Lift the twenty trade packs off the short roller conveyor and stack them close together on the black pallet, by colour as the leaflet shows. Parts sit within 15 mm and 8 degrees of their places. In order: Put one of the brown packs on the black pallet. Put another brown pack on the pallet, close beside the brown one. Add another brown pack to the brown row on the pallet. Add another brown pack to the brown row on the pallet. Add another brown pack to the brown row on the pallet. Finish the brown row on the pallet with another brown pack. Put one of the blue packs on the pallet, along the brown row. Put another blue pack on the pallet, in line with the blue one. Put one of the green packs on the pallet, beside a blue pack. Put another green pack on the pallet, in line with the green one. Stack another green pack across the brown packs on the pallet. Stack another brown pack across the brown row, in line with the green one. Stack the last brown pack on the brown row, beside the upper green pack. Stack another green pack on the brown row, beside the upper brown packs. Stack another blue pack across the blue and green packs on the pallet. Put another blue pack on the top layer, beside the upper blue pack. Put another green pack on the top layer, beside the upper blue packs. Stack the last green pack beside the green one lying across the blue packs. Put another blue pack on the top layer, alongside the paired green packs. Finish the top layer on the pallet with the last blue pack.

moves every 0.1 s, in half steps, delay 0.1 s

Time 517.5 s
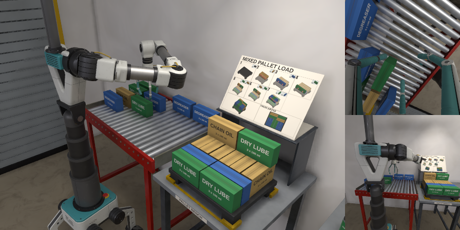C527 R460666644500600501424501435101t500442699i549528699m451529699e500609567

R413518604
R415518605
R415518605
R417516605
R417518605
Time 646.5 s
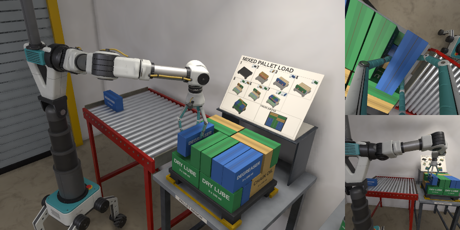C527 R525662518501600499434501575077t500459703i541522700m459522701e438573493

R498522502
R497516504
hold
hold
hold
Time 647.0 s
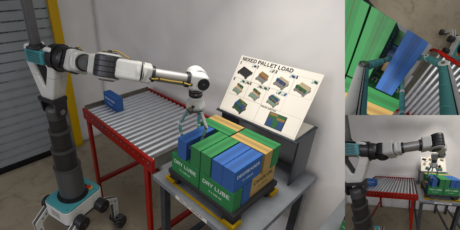C527 R525666518501600499434501576077t500459703i541523700m459522701e438573493

R496496501
hold
Rt500499500i512507500m488507500
Rt500501500i517510500m483510500
Rt500501500m483510499
R498498502t500501500i517510498m483510498
Ri511507499m489507499
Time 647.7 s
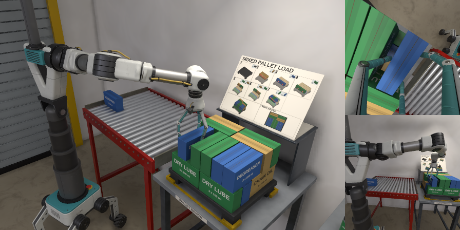C527 R525666518502600499434501576105t500458703i559533700m440533700e438573493

Ri508505500m493504500
Ri504502501m496502501
Ri504502501m496502501
Ri505502501m496502501
Ri505503500m495503500
Ri506503500m494503500
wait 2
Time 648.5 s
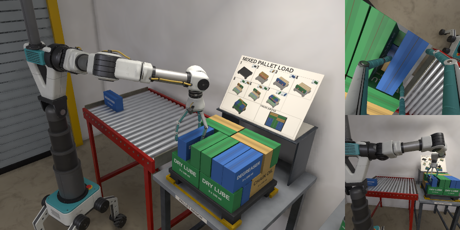C527 R525666518501600499434501576130t500458703i575542700m425542701e438573494

hold
R495492503491500492500
R493484505483500484500
R492478507472500476500e487476495
R492478509467502473500e490472500
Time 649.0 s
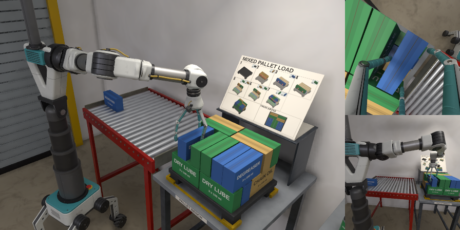C527 R525664518509599491435513575131t500459703i576543700m423542701e436570492

R492486511465502470500e497474505
R492496509463502470500e504474511
R492500509463500470500e511478515
R492502509463500470500e520484521
R494502507465500470500
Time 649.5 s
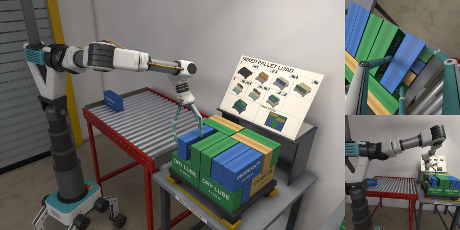C527 R525663517531588465443547567131t500459703i576543700m423542701e435564494

R497504504467500473500
R508502493477500481500i500501500m501501499
R516500481488500489500
R522498472i499501500m501501499
R523498470i498499500
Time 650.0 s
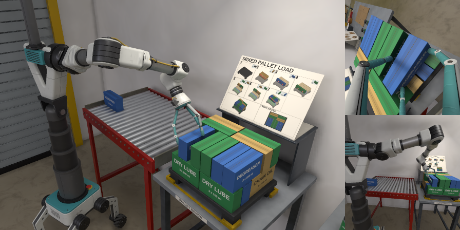C527 R528663515542577452450564559132t500459703i577545700m424544699e439563497

R514498481i497498500m501499500
Ri497496500m502498501
R493494505i497496500m502497501
R487492514498500500500i499496500m502496501
R487492514i501498501m502496501
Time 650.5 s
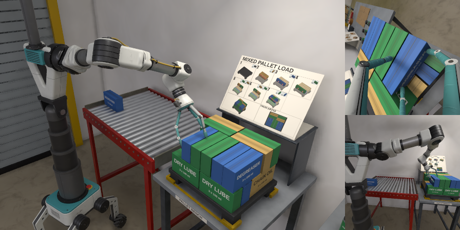C527 R529662513542577452450564559128t500459703i573541699m425542700e438563497

Ri502501500m499500500
Ri502503500m499502500
Rm499503499
hold
R498494502t500484496i497499500m501500499
R492480507i492496500m506497500
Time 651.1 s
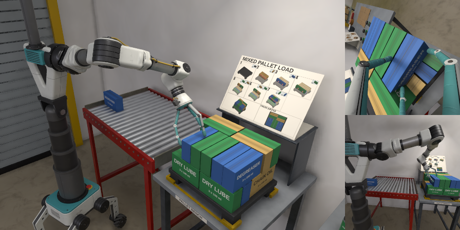C527 R528662514542577451450564558131t500459703i576543700m425543699e439562497

R487464512i489494500m511494500
R479446524504500503500i490494500m511494500
R472438535509498508500i490494500m510494500
R465448550517496516500i490494500m511494500e482500486
R459466561524496523500i490494500m511494500
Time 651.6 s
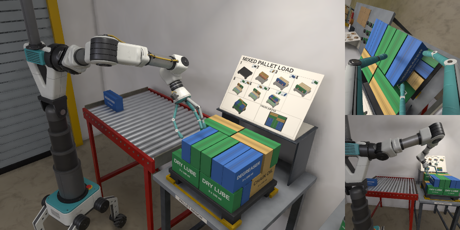C527 R525653519540579454448561560119t500443699i560535700m439535699e435560495

R455486570529494529500t500501500i499500500m501499500
R452498574532494531500t500508500i491495501m508495501
R451504578534492532500t500499500i498499500m502498500
R449506577534492532500t500498500i496498500m504498500
R449508577534492532500t500495500i499500499m501499499e509532496
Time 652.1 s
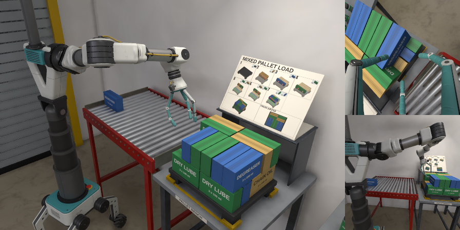C527 R514653535522594475434533568101t500446699i551529700m449529700e434563494

R446510581535490530500e511534496
R441512588531486527500e513532499
R436512593526484522500e516528503
R430514602515478515500e523524509
R424514609509474508500e529522516
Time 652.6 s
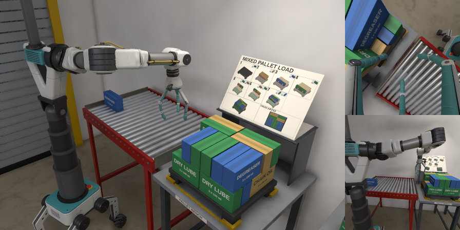C527 R500656556504600498424504565102t500443699i549529699m450528699e437568493

R419516612503470505500
R419516612502470502500
R417516613502468500500
R417516613500468500500
R415516611500468500500
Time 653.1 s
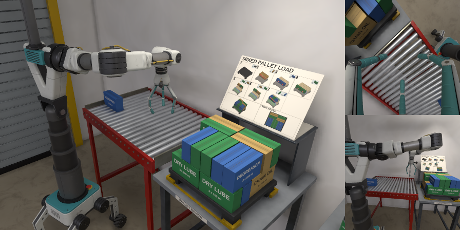C527 R483660580502600501411501546102t500443699i549529699m450528699e447573501

R417516611500470500500
R415516611500470500500
R415516611500468500500
R413516611500468500500
R414516609500468500500
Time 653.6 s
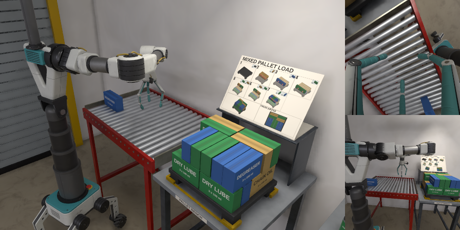C527 R465664604502600501403501524102t500443699i549529699m450528699e462587518

R412516608500470500500
R412514608500468500500e550570621
R412514608500468500500
R412514606500468500500
R410516606500470500500
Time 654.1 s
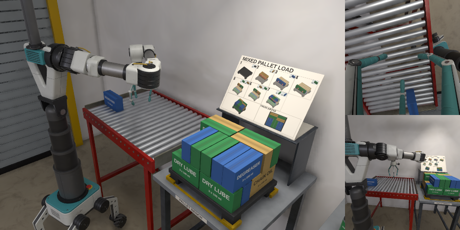C527 R447668628501600501400501500102t500443699i549529699m450528699e474603548

R410516606502470500500
R409516603502468500500
R409516603500468500500
R409514603500468498500
R407516603500470498500
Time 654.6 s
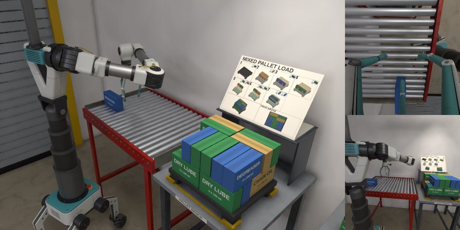C527 R427672652501600500403501476102t500443699i549529699m450528699e473615582

R407516603502470498500
R407516603502468500500
R407514603502468500500e452506621
R407516601500468500500e451484618
R408514597500470498500e448478612
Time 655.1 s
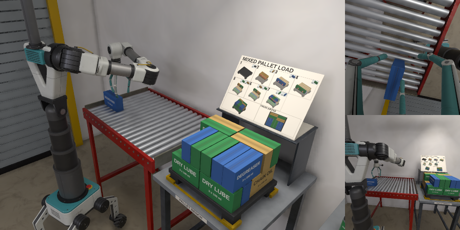C527 R408676675501600500411501454102t500443699i549529699m450528699e462619611

R413514592502472498500e443488598
R427512577502476500500e447498577
R443508557502482500500
R466504534502488500500
hold
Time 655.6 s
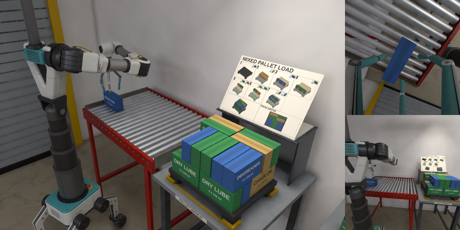C527 R392679692501600500422501438102t500443699i549529699m450528699e451617629

hold
hold
hold
R496498499
hold
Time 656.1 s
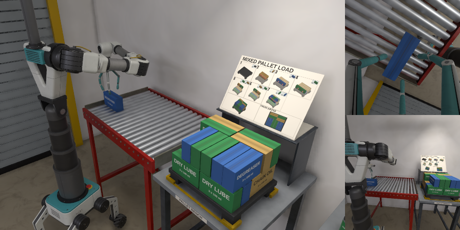C527 R391679693501600501423502437102t500443699i549529699m450528699e451617629

R495500497
hold
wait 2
R501518496
R503538495
R503558496
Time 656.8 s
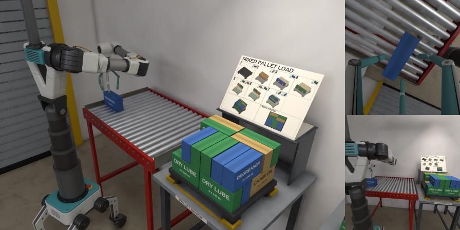C527 R391681693501600501423502437102t500443699i549529699m450528699e451618628

R500564500
R500556502
R500544502
R502524502
hold
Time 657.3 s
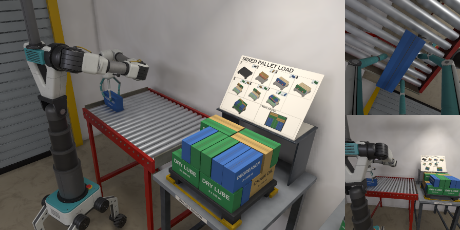C527 R392693693501600501423502437102t500443699i549529699m450528699e450623626

R498502500
hold
hold
Rt500513500i491495500m509495500
Rt500515500
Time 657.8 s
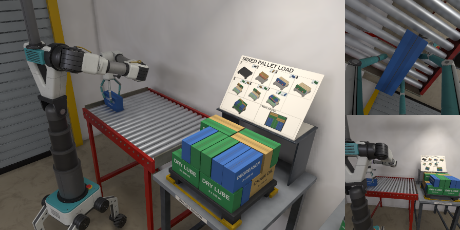C527 R392694693501600501423502437098t500445700i548528699m452528699e450624626

Rt500511502
Rt500508502
Rt500506503
Rt500508502
Rt500509501
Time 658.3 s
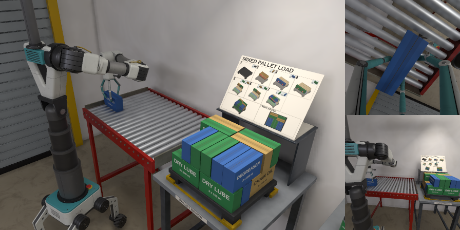C527 R392694693501600501423502437079t500458703i541524699m459524699e450624626

Rt500509500i500499500m501499501
Ri500497501
Ri500495501m502496502
Ri500493501m502495501
Ri500492500m502494500
Ri499491499m502493498
R498496500
R498472500
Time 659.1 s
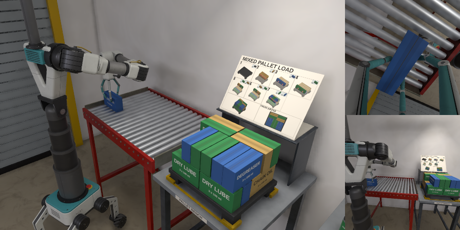C527 R392694693501600501422502437077t500459704i541523700m460523700e450624626

R498442500
R498412502500500500500
R498402500
R496426499
hold
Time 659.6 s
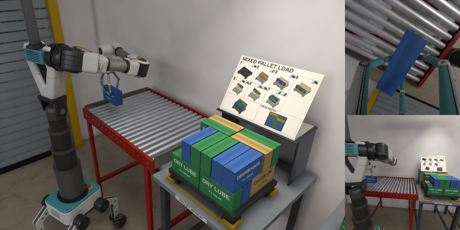C527 R392679693501600501422502437077t500458704i542522700m460523699e452617628

hold
hold
hold
R512494484500506500500
R528490465500510500500
R549486441500518500500
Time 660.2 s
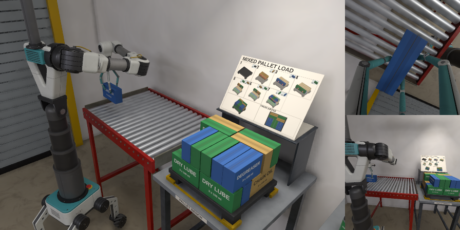C527 R393678692501600501421501438077t500458704i542522700m460523699e453616626

R565484422500522500500
R574484409500526500500
R580482402498528500500
R580482400498528500500
R580480400498528500500
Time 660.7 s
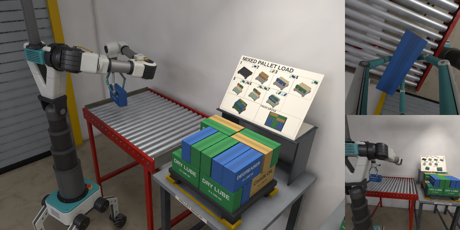C527 R409675674501600501412501453077t500458704i542522700m460523699e467615605

R581482398498528500500
R579480398498528500500
R579480398498528500500
R578480400498528500500
R577482398498528500500
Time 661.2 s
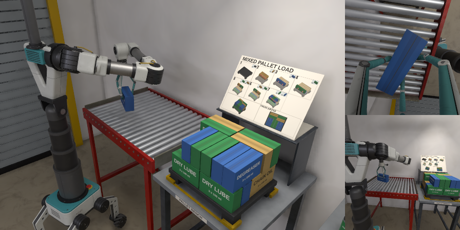C527 R427672652501600500404501473077t500458704i542522700m460523699e475610575

R577480398498528498500
R575480395498530498500
R575480397498530500500
R575480395498528500500
R575480395498528500500
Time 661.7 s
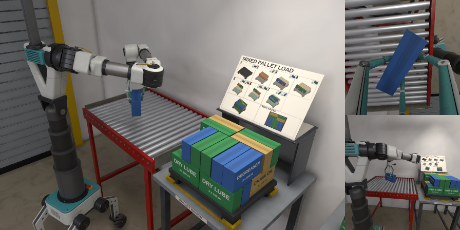C527 R445669629501600499400501495077t500458704i542522700m460523699e473600543

R575480395498528500500
R573480395498528498500
R573480395498528498500
R573480395498530498500e433440390
R574480393498530500500e429440401
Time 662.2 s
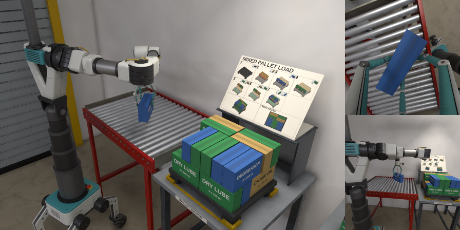C527 R462665606501600498401501516077t500458704i542522700m460523699e461586516

R572480392500528500500e425448409
R572480392498528498500e429452422
R569480394500528498500
R570480392498528498500
R570480392498530498500
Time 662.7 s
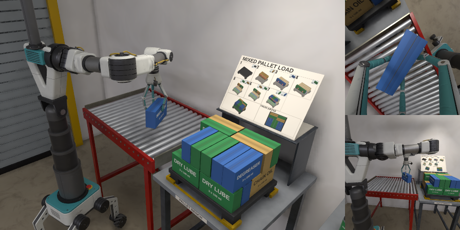C527 R478662582501600498407501538077t500458704i542522700m460523699e446576500

R568480390498530498500e445476458
R568480390498528498500
R568480390498528498500
R566480389498528498500
R566482391498528498500e475492484
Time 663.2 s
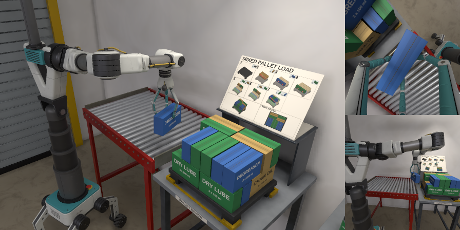C527 R494659558501600498418502557077t500458704i542522700m460523699e436571492

R564486391498528498500e482500488
R563488393500528498500e489506492
R561492396498528498500
R549494412498522498500
R536494434498518498500
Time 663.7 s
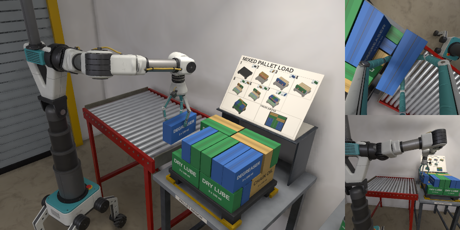C527 R509657534501600497432502573077t500458704i542522700m460523699e432570490

R520494463
hold
R498494498
hold
hold
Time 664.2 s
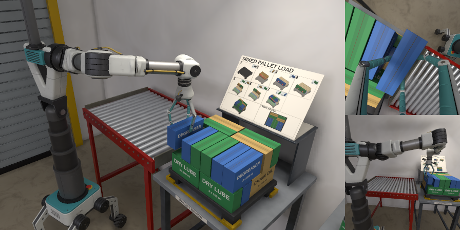C527 R513657527501600497436503577077t500458704i542522700m460523699e432570490

hold
R497494504500500500500
R499494504
R499494506
hold
hold
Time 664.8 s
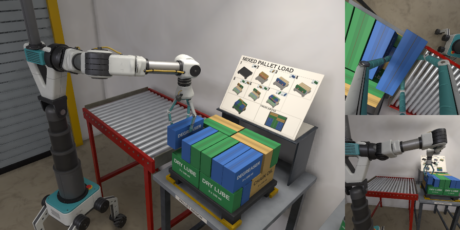C527 R513657528501600497436503577077t500458704i542522700m460523699e432570490

hold
R504500503500500500500
R511508506
R513518507502500502500
R511524508
R505528505
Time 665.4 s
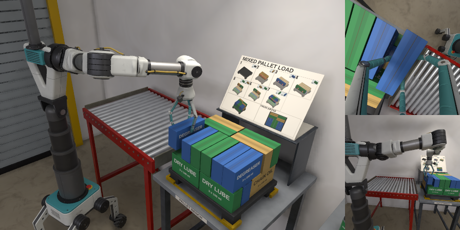C527 R515660529500600498436502577077t500458704i542522700m460523699e435571491

R499528504500500498500
R498524502
R497516504
hold
R498500502
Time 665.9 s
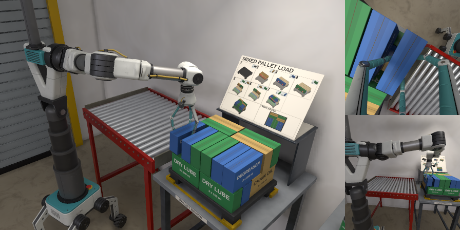C527 R516666529500600498436502577077t500458704i542522700m460523699e436572492

hold
hold
Rt500499500i512507500m488507500
Rt500499500i517510500m483510500
Rt500499500i517509499m483509499
R496498501t500501500i517510498m483509498
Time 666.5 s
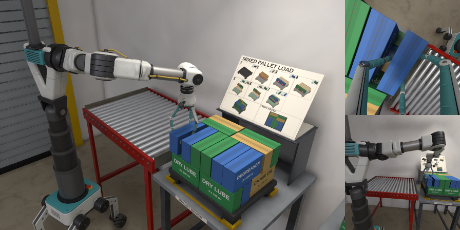C527 R516666529500600498436502577097t500458704i554529700m448530700e436572492

Rt500501500i510507499m489506499
Ri506505500m493504500
R498498502i503503501m497502501
Ri503503501m497502501
Ri504503501m497502501
Ri505503500m496503501
Ri505503500m496503500
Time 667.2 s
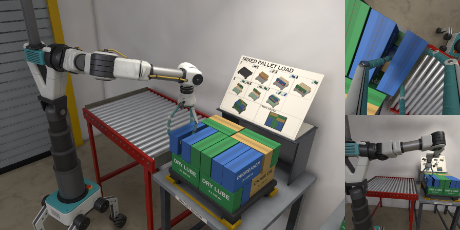C527 R516666529500600498436502577126t500458704i573542700m429541700e436572492

Ri504502500m495503500
Rm495503500
hold
R495490503491500494500e502504500
R495484505482500486500
R492478507474498476500
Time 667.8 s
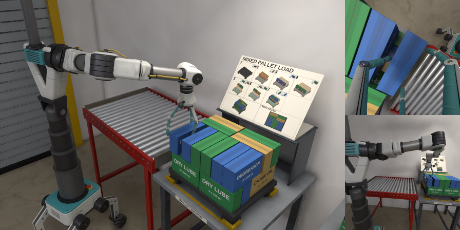C527 R516665529504600494436507577131t500458704i575543700m424544700e435572492

R492478509469498473500
R492484509465498470500i500501500
R492494509463500470500
R492500509463500470500
R492502507465498470500e525498519
